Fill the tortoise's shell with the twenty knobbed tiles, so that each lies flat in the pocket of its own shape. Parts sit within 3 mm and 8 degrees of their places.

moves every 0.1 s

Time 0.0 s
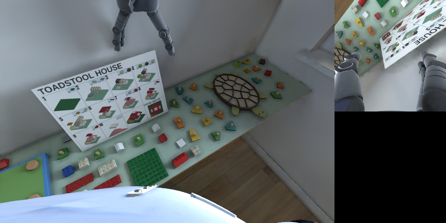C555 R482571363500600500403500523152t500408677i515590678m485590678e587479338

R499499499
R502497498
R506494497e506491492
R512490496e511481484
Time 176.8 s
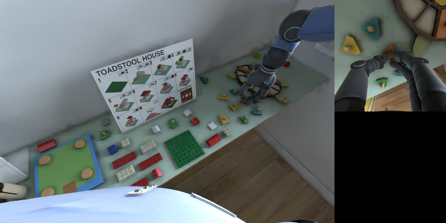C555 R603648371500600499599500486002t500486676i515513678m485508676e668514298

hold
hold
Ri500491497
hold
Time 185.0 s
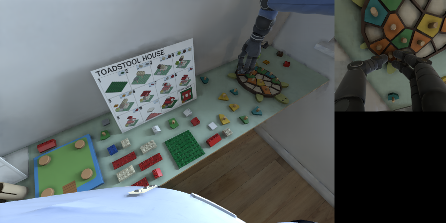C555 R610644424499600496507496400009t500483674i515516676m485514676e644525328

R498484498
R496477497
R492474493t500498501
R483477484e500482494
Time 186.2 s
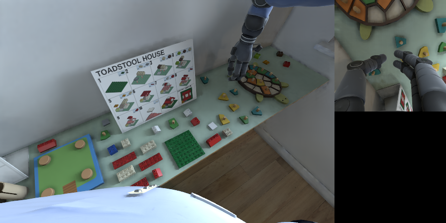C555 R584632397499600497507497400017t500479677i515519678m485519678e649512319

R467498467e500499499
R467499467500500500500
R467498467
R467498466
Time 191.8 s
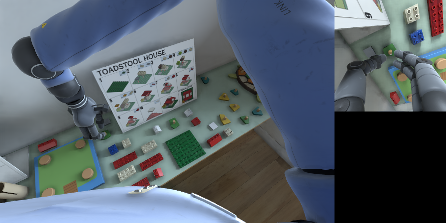C555 R429641324500600499505499400017t500479677i515519678m485519678e525516353

R500502499
R500505499
R500507499
R500508499
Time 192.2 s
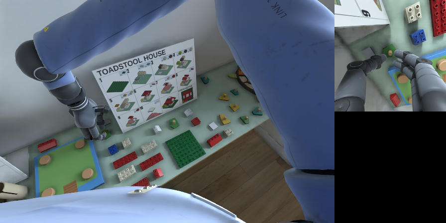C555 R429644324500600499505499400017t500479677i515519678m485519678e524517353

R501509499
R501508499
R500505499
R500503499
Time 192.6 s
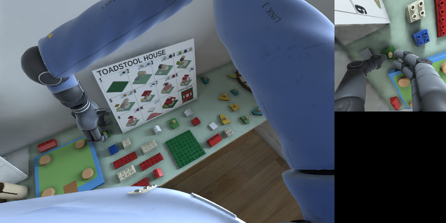C555 R429647324500600499505499400017t500479677i515519678m485519678e523519354

hold
hold
Rt500504500i500496500m500496500
Rt500505500
Rt500505500i500495500m500495500
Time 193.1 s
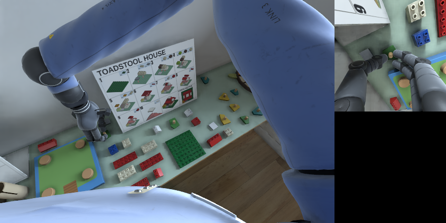C555 R429648324500600499505499400011t500483677i515516678m485516678e523520354

Rt500505500i500495500m500495500
Rt500505500i500495500m500495500
Rt500501500i500501500m500495500
Rt500499500i500501500m500495500
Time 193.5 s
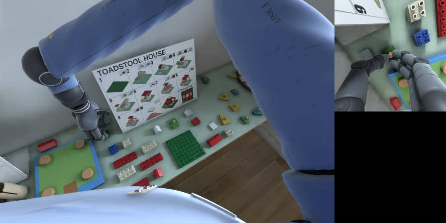C555 R429648324500600499505499400004t500485677i515515679m485510678e523520354

Rt500502499i500498499m500500499
Rt500505498i500495499m500499499
Rt500508497i500493498m500498498
Rt500509497i500492498m500496499
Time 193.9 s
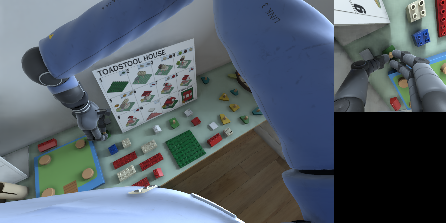C555 R429648324500600499505499400001t500487676i515514678m485508677e523520354

Ri500492497
hold
Rt500506498
hold
Ri500491497
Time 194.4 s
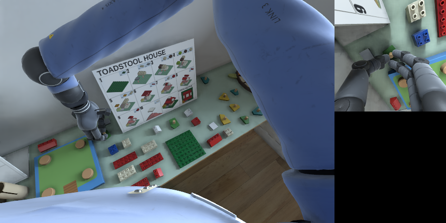C555 R429648324500600499505499400000t500488676i515514679m485506676e523520354

hold
R500495499
R500489498
R500481498e504487497
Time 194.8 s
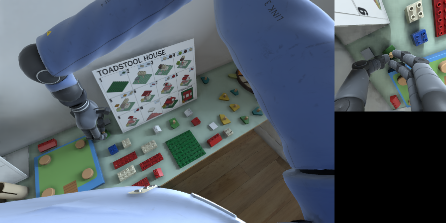C555 R429645324500600499505499400000t500488676i515514679m485506676e524518353

R501476498
R504471492500499500500
R509470483
R516478473500498500500
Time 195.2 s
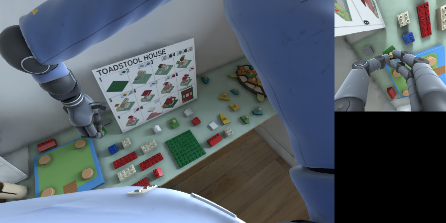C555 R431633319500600500506500400000t500488676i515514679m485505676e527510352

R522489466
R530496472500498499500
R538498485e529496505
R542499498499498500500
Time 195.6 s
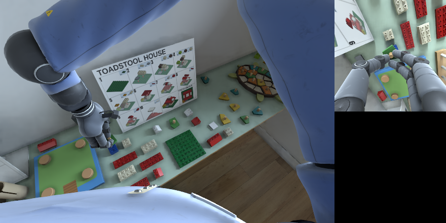C555 R445631310500600500509500400000t500488676i515514679m485505676e534508353

R544499507499498500500
R544499512499498499500
R543499513499498499500e547496502
R541499515500498499500
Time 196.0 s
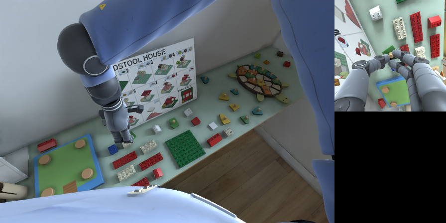C555 R464631315499600499512499401000t500488676i515514679m485505676e554507354

R541499517500497500500
R541499518500497499500
R540498519500498499500
R539499519500498499500
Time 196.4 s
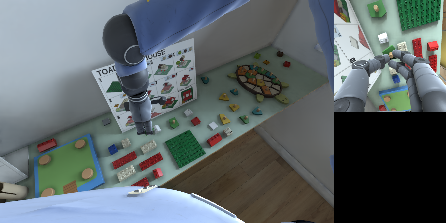C555 R481631323499600499516499401000t500488676i515514679m485505676e574506353

R539500519500498499500e548499492
R539499520500497499500
R540499520500497500500
R540499519500497500500
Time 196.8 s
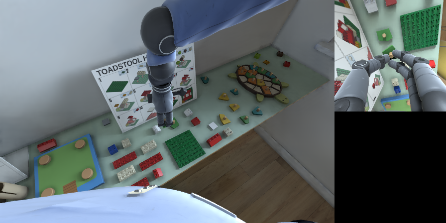C555 R499631332499600499520499402000t500488676i515514679m485505676e595506349

R539498519e544498485
R538498519501498499500
R539499520501497499500
R539500519500497499500
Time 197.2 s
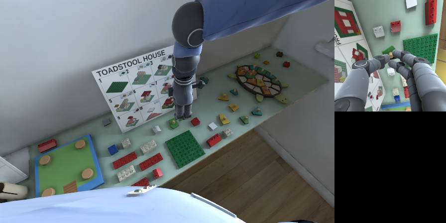C555 R516632340499600499524499403000t500488676i515514679m485505676e614507342

R539499520500497499500
R539499520e538501478
R539499520501498500500
R539499519501497500500
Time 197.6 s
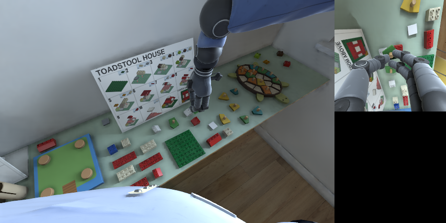C555 R533631349499600499527499404000t500488676i515514679m485505676e630507332

R539499519500497499500
R539499519500497499500e529501480
R539499519501497499500t500505498i500490496
R540500518501498499500
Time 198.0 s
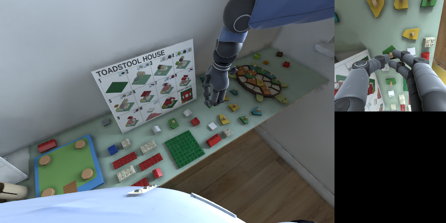C555 R550632358500600499532499405000t500488676i515514679m485505676e643508323

R540500516500498499500
R541499516500497500500e525503476
R541498515501497500500
R541498515501498499500
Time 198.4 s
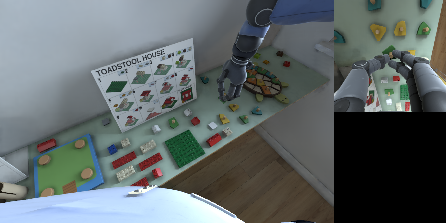C555 R568631364499600499535499406000t500488676i515514679m485505676e654509313

R540498515500498499500
R541498515500497499500
R542498515e517502480
R541498515501498499500
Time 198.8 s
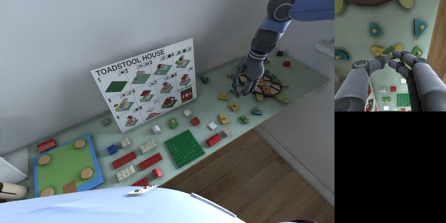C555 R587631371499600499538499408000t500488676i515514679m485505676e662510304

R540498516501497499500
R540498516
R540498515500498499500e511502487
R542498514500497499500
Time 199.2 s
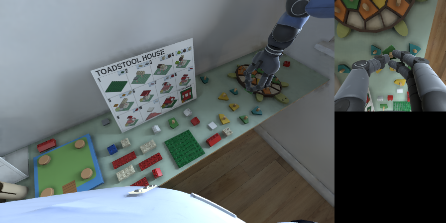C555 R605631378500600499542499409000t500488676i515514679m485505676e667512298

R539498514
R525499509501499499500
R509499503
hold
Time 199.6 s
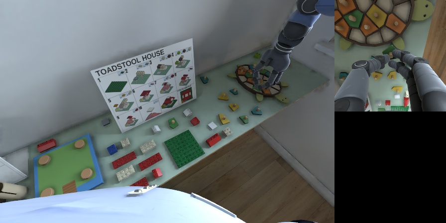C555 R614631381500600499544499410000t500488676i515514679m485505676e669512295

hold
hold
hold
R497499500
hold
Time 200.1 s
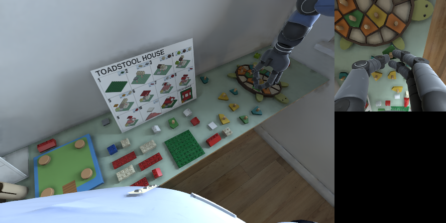C555 R613631382500600499544499410000t500488676i515514679m485505676e669512295

hold
R499498499
hold
R501498500
R515498505500499500500
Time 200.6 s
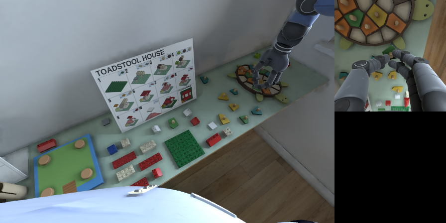C555 R614631382500600499544499410000t500488676i515514679m485505676e669512295

R531498511500498500500e504501495
R540499514500498500500
R541498516500498500500
R541498515500498500500
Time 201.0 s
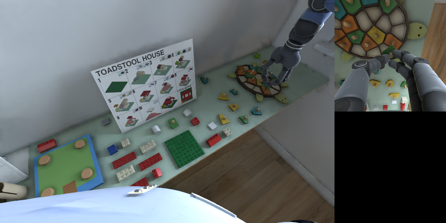C555 R629632388500600499546499411000t500488676i515514679m485505676e671513293

R541498516
R539501515501499499500e499503502
R536505513501498499500
R526510509
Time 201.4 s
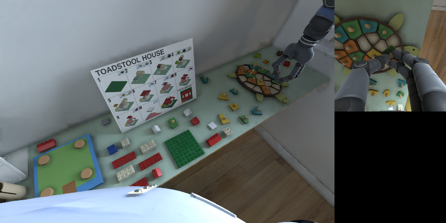C555 R646632394499600499548499412000t500488676i515514679m485505676e671514293

R516515505
R506515502
R501511501
R499508499
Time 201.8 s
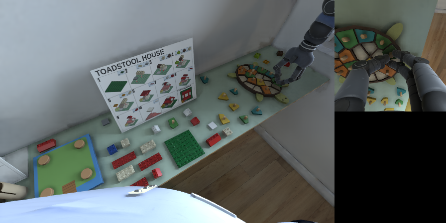C555 R651639396500600499549499413000t500488676i515514679m485505676e671517294

R499505499
R499503499
R498501499
hold
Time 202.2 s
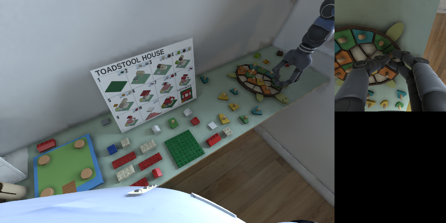C555 R651641396500600499549499413000t500488676i515514679m485505676e672519294

hold
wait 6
R499499499
R500499498500499500500
R500499497
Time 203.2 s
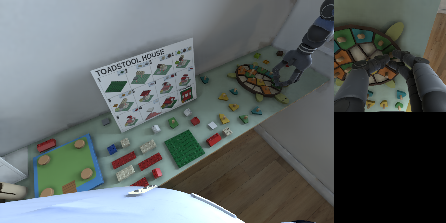C555 R651641395500600499549499413000t500488676i515514679m485505676e672519294

R499499497500499500500
hold
R499499499
R499499499
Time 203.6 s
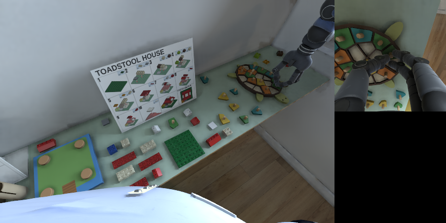C555 R651642395500600499550499413000t500488676i515514679m485505676e672519294

R499500499
hold
R499500499
hold
